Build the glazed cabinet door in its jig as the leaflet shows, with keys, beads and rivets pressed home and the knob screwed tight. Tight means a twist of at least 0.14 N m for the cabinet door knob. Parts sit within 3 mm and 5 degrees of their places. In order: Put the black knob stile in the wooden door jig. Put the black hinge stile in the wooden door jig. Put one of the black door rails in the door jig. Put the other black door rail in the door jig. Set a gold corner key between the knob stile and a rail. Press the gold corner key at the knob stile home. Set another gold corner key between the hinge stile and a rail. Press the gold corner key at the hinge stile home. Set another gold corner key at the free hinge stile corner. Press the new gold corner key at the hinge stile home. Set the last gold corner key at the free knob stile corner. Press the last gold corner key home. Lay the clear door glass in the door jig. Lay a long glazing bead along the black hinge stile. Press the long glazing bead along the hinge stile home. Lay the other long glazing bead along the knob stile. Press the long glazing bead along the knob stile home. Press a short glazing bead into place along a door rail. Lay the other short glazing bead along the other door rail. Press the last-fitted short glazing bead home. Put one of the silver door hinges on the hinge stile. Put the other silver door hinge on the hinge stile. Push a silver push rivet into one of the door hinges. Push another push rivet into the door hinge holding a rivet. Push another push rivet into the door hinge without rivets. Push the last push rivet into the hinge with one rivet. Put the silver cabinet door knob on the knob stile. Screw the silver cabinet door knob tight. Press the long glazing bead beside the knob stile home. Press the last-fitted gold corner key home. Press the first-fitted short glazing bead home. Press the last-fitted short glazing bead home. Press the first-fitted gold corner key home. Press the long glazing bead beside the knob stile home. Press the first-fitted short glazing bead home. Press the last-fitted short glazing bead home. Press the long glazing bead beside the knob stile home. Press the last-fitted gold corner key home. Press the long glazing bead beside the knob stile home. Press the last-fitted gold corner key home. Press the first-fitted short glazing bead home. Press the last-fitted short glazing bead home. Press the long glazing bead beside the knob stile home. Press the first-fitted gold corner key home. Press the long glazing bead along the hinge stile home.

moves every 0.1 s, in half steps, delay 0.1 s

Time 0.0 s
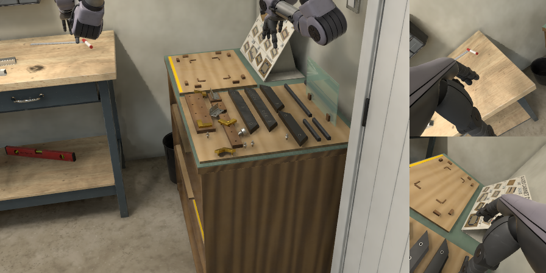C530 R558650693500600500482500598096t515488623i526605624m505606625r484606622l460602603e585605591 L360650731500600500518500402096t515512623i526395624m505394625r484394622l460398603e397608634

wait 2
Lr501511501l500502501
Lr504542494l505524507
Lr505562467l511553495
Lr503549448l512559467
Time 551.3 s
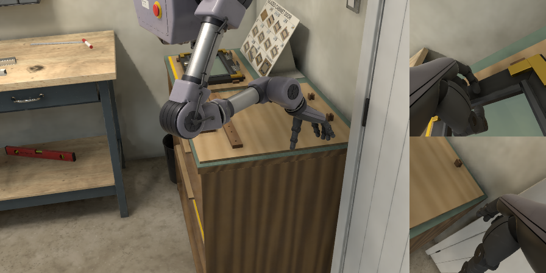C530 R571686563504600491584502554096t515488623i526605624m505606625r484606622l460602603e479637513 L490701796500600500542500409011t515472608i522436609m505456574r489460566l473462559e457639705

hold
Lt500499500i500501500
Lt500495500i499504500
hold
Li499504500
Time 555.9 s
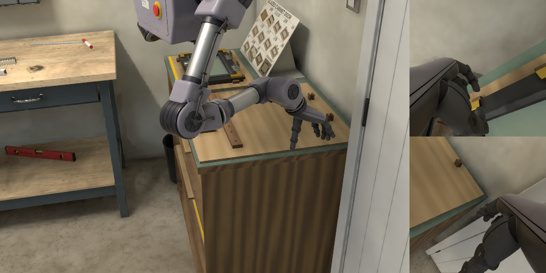C530 R571686563504600491584502554096t515488623i526605624m505606625r484606622l460602603e479636513 L478689798493600504535506407015t515475609i523433609m505457574r489460566l473462559e442636706

L455528515493494489500
L479528506495496493500
L492520503
L500512500
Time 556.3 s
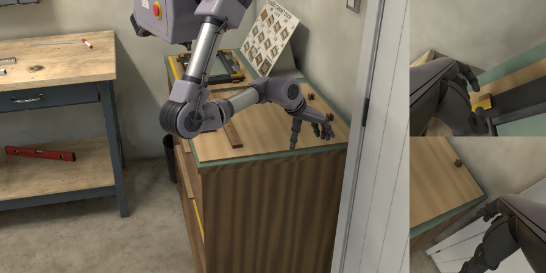C530 R571686563504600491584502554096t515488623i526605624m505606625r484606622l460602603e479636513 L470694800500600500539500408015t515475609i523433609m505457574r489460566l473462559e434632709

hold
hold
hold
L498510500
L496522498
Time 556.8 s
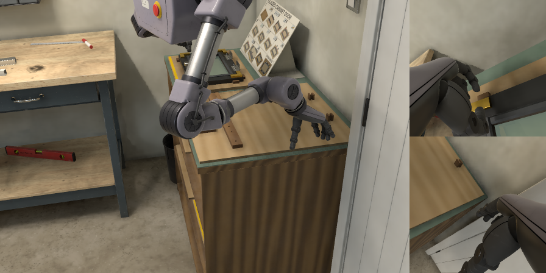C530 R571686563504600491584502554096t515488623i526605624m505606625r484606622l460602603e479637513 L470695800500600500539500408015t515475609i523433609m505457574r489460566l473462559e435632709

L498526498
L498522500
L500512500
L500506500
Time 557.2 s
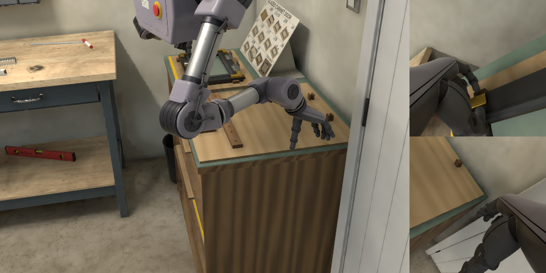C530 R571686563504600491584502554096t515488623i526605624m505606625r484606622l460602603e479637513 L470700800500600500539500408015t515475609i523433609m505457574r489460566l473462559e437634708

hold
Lt500498500i500501500
Lt500495500i499505500
hold
Li499505500
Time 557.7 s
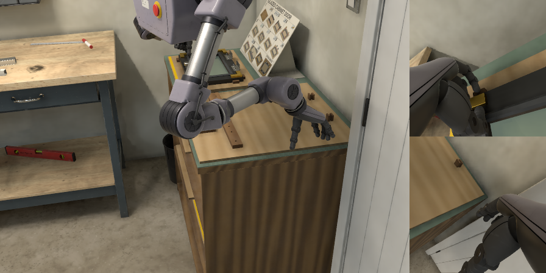C530 R571686563504600491584502554096t515488623i526605624m505606625r484606622l460602603e479637513 L470700800500600500539500408013t515473608i523434609m505457574r489460566l473462559e438634707

Li499505500
Lt500499500i499505500
Lt500498500i500500499
Lt500496500i500499500
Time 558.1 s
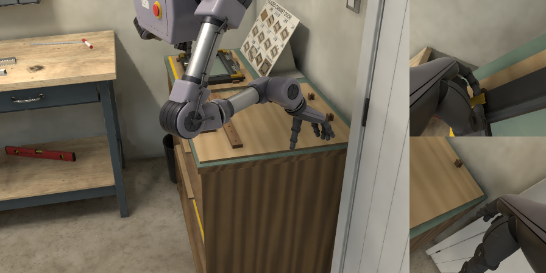C530 R571686563504600491584502554096t515488623i526605624m505606625r484606622l460602603e479637513 L470700800500600500539500408006t515470608i522440610m505457574r489460566l473462559e438634707

Lt501499499i500503499
Lt501498499i500506498m500500497r500500497l500500498
Lt501500499i500505498
Li500503499m500500497r500500497l500500497
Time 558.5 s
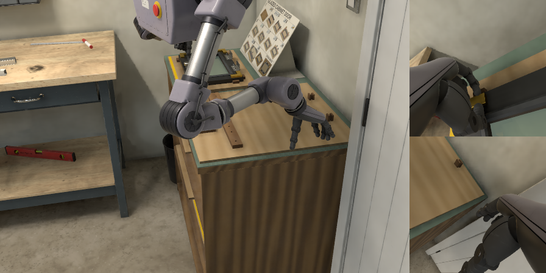C530 R571686563504600491584502554096t515488623i526605624m505606625r484606622l460602603e479637513 L470700800500600500539500408006t515469608i522441610m505456573r489460564l473462558e438634707

Lm500500497r500499497
Lm500500497l500499498
Lt500499500
hold
Lm500500499r500500499
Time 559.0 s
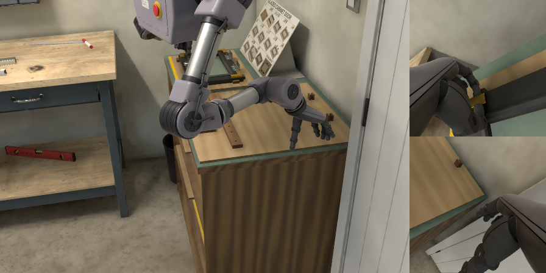C530 R571686563504600491584502554096t515488623i526605624m505606625r484606622l460602603e479637513 L470700800500600500539500408006t515469608i522441610m505456568r488459560l473461555e438634707

hold
Lt500498499l500500499
Li500503498
Lt500497499i499505498m500500499r500499499
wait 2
Lt501497499m500499499r500500499l500499499
Lt501496499i500506497m500499498l500499498
Lm500499498r500499498
Lm500500498r500499498l500500498
Lm500500498r500499498
L500500498l500499499
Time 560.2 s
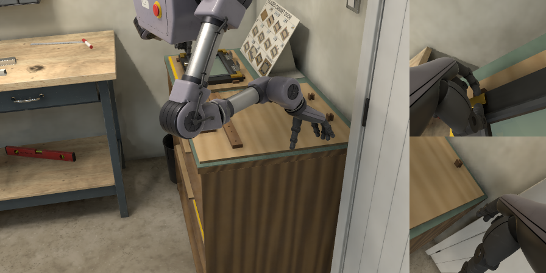C530 R571686563504600491584502554096t515488623i526605624m505606625r484606622l460602603e479637513 L470700800500600500539500408006t515469608i522441610m505455564r488457557l472460552e438634707

L500498498
L500496498
L500494500
L500492500
hold
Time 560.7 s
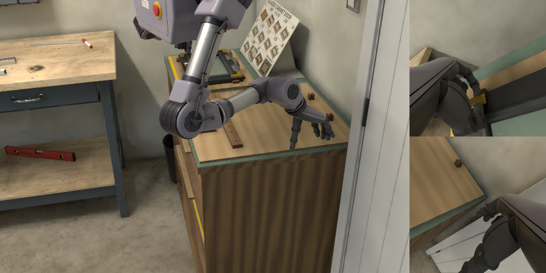C530 R571686563504600491584502554096t515488623i526605624m505606625r484606622l460602603e479637513 L470700800500600500539500408005t515468608i522441610m505455563r488457556l472459551e438634708

hold
hold
L500500500
hold
hold
hold
L500500500
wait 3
Lt500497499i500504498
Lt500499500i500501500
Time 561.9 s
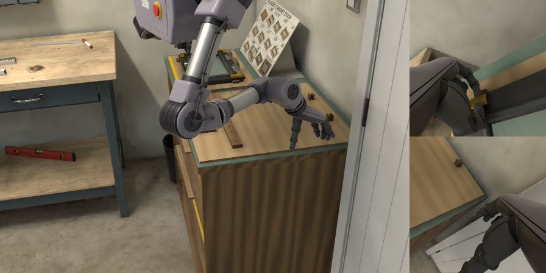C530 R571686563504600491584502554096t515488623i526605624m505606625r484606622l460602603e479637513 L470699800500600500539500408006t515469608i522441610m505455563r488457556l472459551e437634708

Lt500501500i500499500
hold
Lt500502500i500498500
Lt500504500i500495500m500501504r500502504l500501503
Lt500506500i500493499m500500506r500501505l501502505
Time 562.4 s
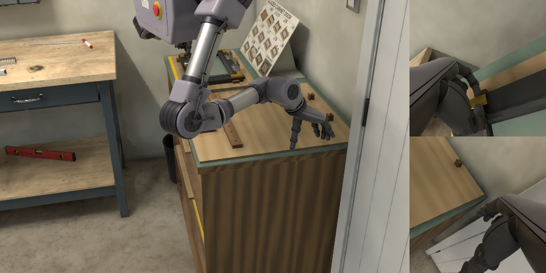C530 R571686563504600491584502554096t515488623i526605624m505606625r484606622l460602603e479637513 L470699800500600500539500408008t515470608i522440610m505455563r488457556l472460551e437634708

Lt500503500m500500506r500501505l501502506
Lm500500506r500501505l500502505
Lm500501505r500501504
L500494500r500501503l500500502
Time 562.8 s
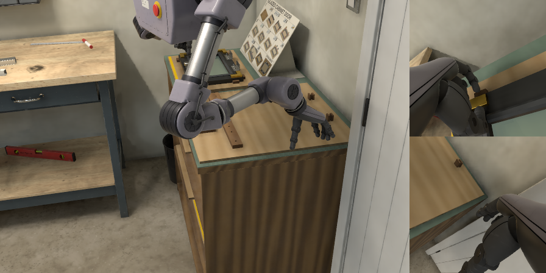C530 R571686563504600491584502554096t515488623i526605624m505606625r484606622l460602603e479637513 L470699800500600500539500408014t515474608i523433609m505456572r489459563l473462558e437634708

L500470500r500501502
L504446496500502500500t500498500i500502500m500500501
L514440482502512502500
L528448465502522504500t501496499i500504499m500500497r500499498l500500498
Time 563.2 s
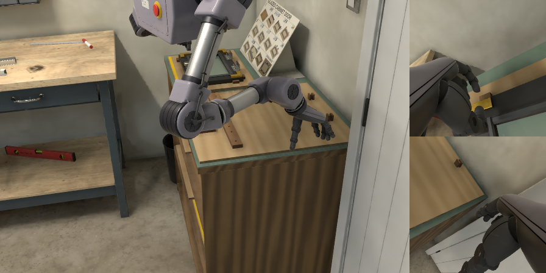C530 R571686563504600491584502554096t515488623i526605624m505606625r484606622l460602603e479636513 L470692799500600500538500407013t515473608i523434609m505457574r489460566l473462559e434631709

L538468447504532504500t500501500i500501500m500499500r500499500l500501500
L544482441505536506500t500498499i500502499m500500499r500500499l500500499
L547492438505540506500t500501501i500499501m500500502r500500501l500500501
L549494440504540504500
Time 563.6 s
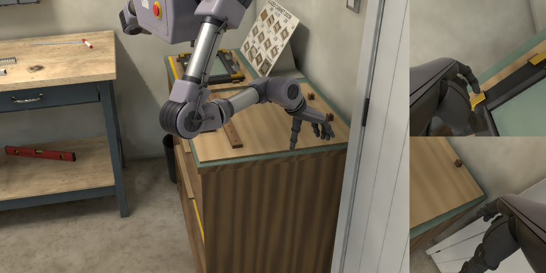C530 R571686563504600491584502554096t515488623i526605624m505606625r484606622l460602603e479637513 L478686789497600505516505401010t515471608i522437609m505456573r489460565l473462558e424629707

L548492444504540504500r500500501
L546494446504540502500
L544496449504540502500
L544496449504540502500
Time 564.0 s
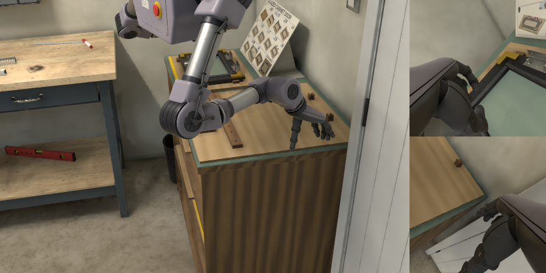C530 R571686563504600491584502554096t515488623i526605624m505606625r484606622l460602603e479637513 L487684779496600509491508401011t516472609i522436610m505457574r489460566l473462559e420631702

L543498455504540500500
L544500459502540500500
L542502465500540500500
L543504471498540500500
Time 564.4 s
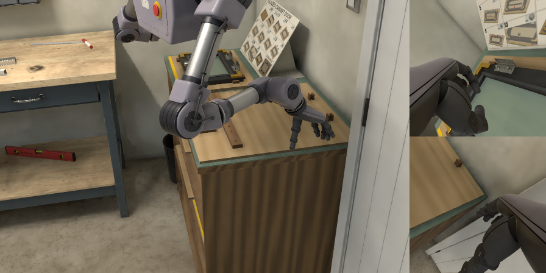C530 R571686563504600491584502554096t515488623i526605624m505606625r484606622l460602603e479637514 L496684770498599513464511408011t516472609i522436610m505457574r489460566l473462559e418633697

L540508477498540498500
L538508484496540498500
L535512492494540501500
L536514498494540501500
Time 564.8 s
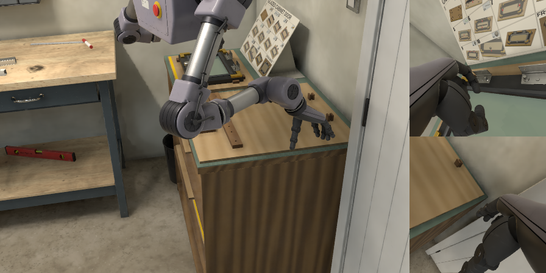C530 R571686563504600491584502554096t515488623i526605624m505606625r484606622l460602603e479637514 L505686764502599511436509424011t516472609i522436610m505457574r489460566l473462559e419634696

L535518504492540501500
L533520508490540503500
L532522514491538505500
L530526515491534505500
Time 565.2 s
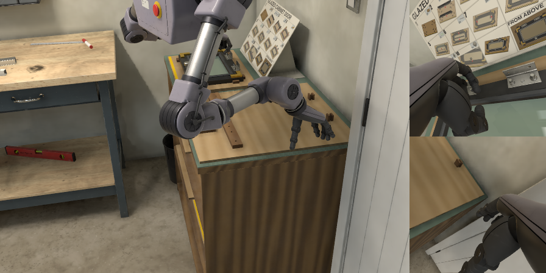C530 R571686563504600491584502554096t515488623i526605624m505606625r484606622l460602603e479637514 L512690765502600505417504444011t516472609i522436610m505457574r489460566l473462559e425635700

L521530512492524503500
L511528505496514500500
L502518500
L500506500
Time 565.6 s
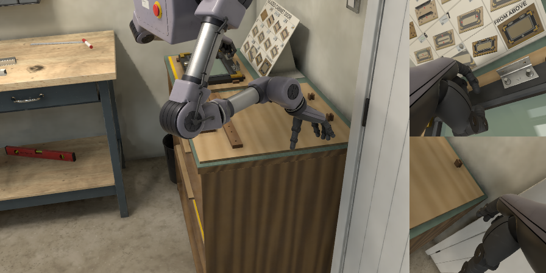C530 R571686563504600491584502554096t515488623i526605624m505606625r484606622l460602603e479637514 L516695767501600500409500458011t516472609i522436610m505457574r489460566l473462559e434636703

hold
hold
L500514500
L502526500500500502500
L502530498
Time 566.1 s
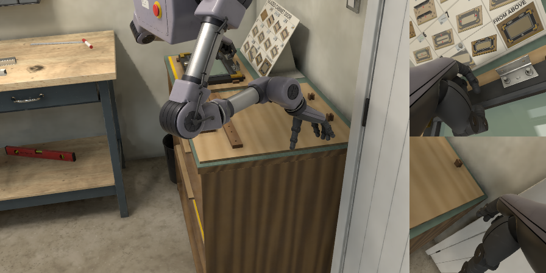C530 R571686563504600491584502554096t515488623i526605624m505606625r484606622l460602603e479637513 L516696767501600500409501458011t516472609i522436610m505457574r489460566l473462559e435637702

L500524498
L498514500
hold
hold
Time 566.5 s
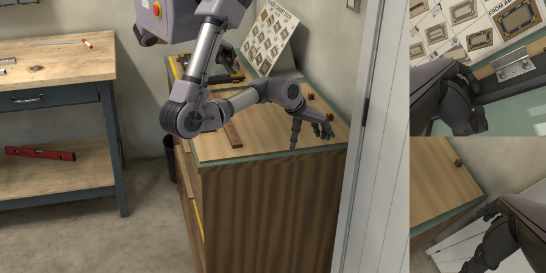C530 R571686563504600491584502554096t515488623i526605624m505606625r484606622l460602603e479637513 L516701767500600500409500458011t516472609i522436610m505457574r489460566l473462559e437639701

Lt500498500i500501501
Lt500494500i500505500
hold
Li500505500
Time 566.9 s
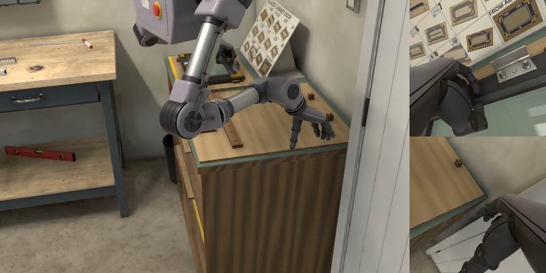C530 R571686563504600491584502554096t515488623i526605624m505606625r484606622l460602603e479637513 L516701767500600500409500458006t516468609i522439609m505457574r489460566l473462559e437639701

Lt500498500i500504501
Lt500498500i500504501
Lt500497500i500505500
Lt500501499i500501499
Lt500498498i500503498m500500498r500500499l500500499
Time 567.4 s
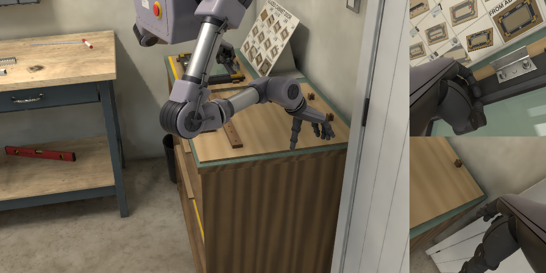C530 R571686563504600491584502554096t515488623i526605624m505606625r484606622l460602603e479636513 L516701767500600500409500458000t516465609i522444610m505457574r489460566l473462559e437639701

Lm500500497r500500497l500500497
Lt500497499i499504498m500500497
Lm500500497r500500497l500500498
Lm500500497r500500497l500500498
Lm500500497
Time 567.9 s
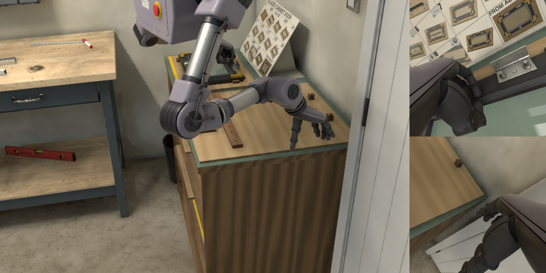C530 R571686563504600491584502554096t515488623i526605624m505606625r484606622l460602603e479637513 L516701767500600500409500458000t515465608i522444610m505456571r489460563l473462556e438639701

Lm500500497r500499498l500499498
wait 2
L500500500
L498498500
L498496500
L500494500r500500499
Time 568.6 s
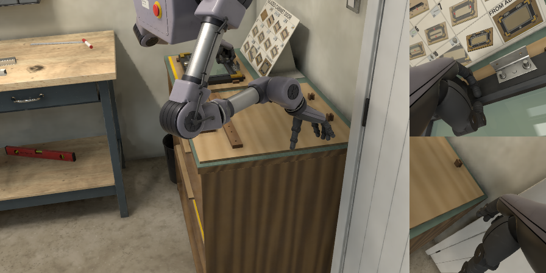C530 R571686563504600491584502554096t515488623i526605624m505606625r484606622l460602603e479637513 L516701767500600500409500457000t515465608i522444610m505456567r488459560l473461554e438639701

hold
L500496500t501498499
hold
hold
Li500504498
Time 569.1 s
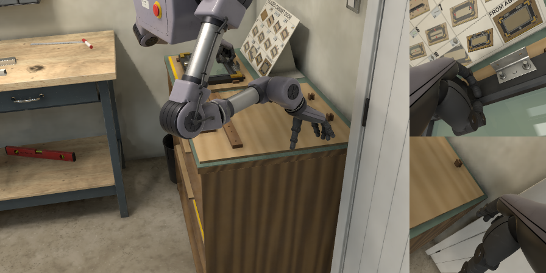C530 R571686563504600491584502554096t515488623i526605624m505606625r484606622l460602603e479637513 L516701767500600500409500458000t515465608i522444610m505456567r488459559l473461554e437639701

Lt500499500i500501500
Lt500501500i500499500
hold
Lt500502500i500497500m500500501r500500501l500500501
Lt500505500i500494500m500500504r500501504l500501503
Lt500508500i501492499m500500505r500501505l500501504
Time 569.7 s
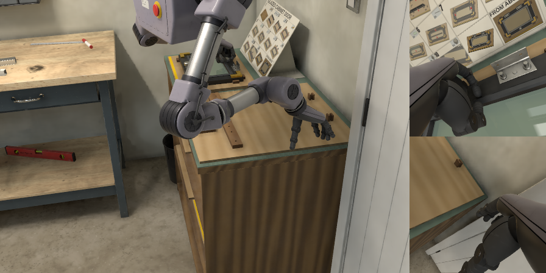C530 R571686563504600491584502554096t515488623i526605624m505606625r484606622l460602603e479636513 L516700767500600500409500458003t515466608i522441610m505456567r488459559l473462554e437639701

Lt500510500i501491499m500500505r500501505l500501504
Lt500511500i501490500
Lt500509501i501491500m500500502r500500502
Lt500505500
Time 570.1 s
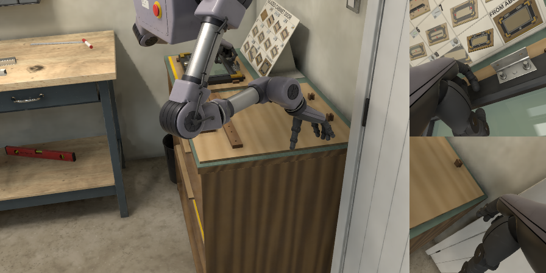C530 R571686563504600491584502554096t515488623i526605624m505606625r484606622l460602603e479637513 L516700767500600500409500458021t515479608i523429610m505457573r489460565l473463559e437639701

Lm500500501
L500496500
L500480500
L500458500t500501500i500499500
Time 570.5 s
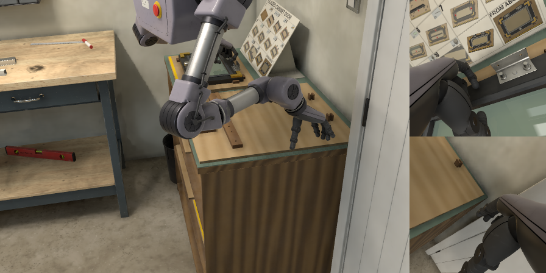C530 R571686563504600491584502554096t515488623i526605624m505606625r484606622l460602603e479637513 L516700767500600500409500458026t515482608i523425609m505457574r489460566l473463559e437639701

L498442496t500505502i500495502
L497434488t500507506i500492507
L492430469t500510511i501490511
L488426449t500508512i500492512
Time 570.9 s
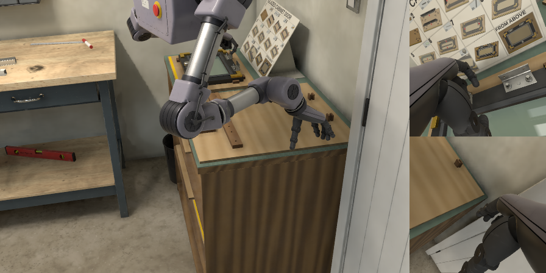C530 R571686563504600491584502554096t515488623i526605624m505606625r484606622l460602603e479636513 L516688765500600501410500457035t515488613i524418615m505457574r489460566l473463559e431635704

L482428434i500495507
L482430430
L485440439t500501501
L488450451
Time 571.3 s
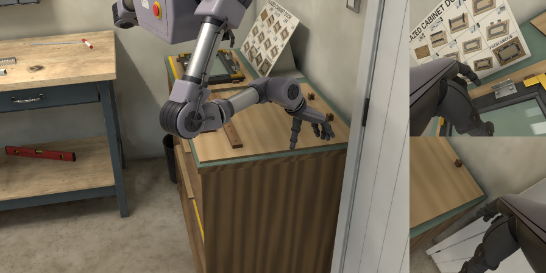C530 R571686563504600491584502554096t515488623i526605624m505606625r484606622l460602603e479636513 L512673752500600501410500457045t515494623i524411624m505457574r489460566l473463559e417623708

L492466465
L495478474
L498488486
hold
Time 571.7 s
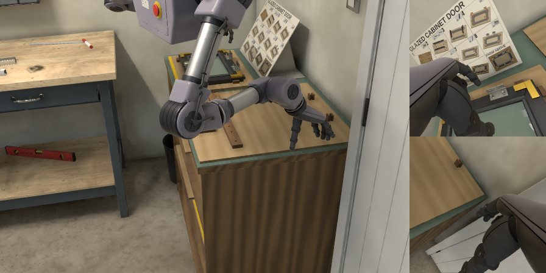C530 R571686563504600491584502554096t515488623i526605624m505606625r484606622l460602603e479636513 L511667745500600501410500457046t515495623i524411624m505457574r489460566l473463559e410608715

hold
hold
L500500500
hold
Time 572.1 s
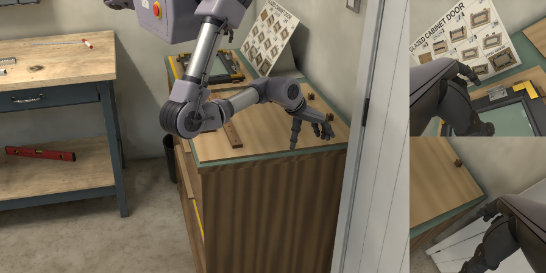C530 R571686563504600491584502554096t515488623i526605624m505606625r484606622l460602603e479637513 L511666745500600500409500457046t515495623i524411624m505457574r489460566l473463559e409606716

hold
hold
hold
hold
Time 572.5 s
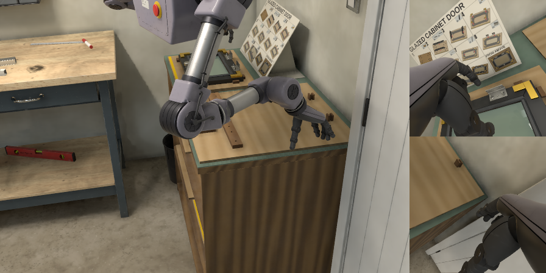C530 R571686563504600491584502554096t515488623i526605624m505606625r484606622l460602603e479637513 L511666745500600500409500458046t515495623i524411624m505457574r489460566l473463559e409606716

done
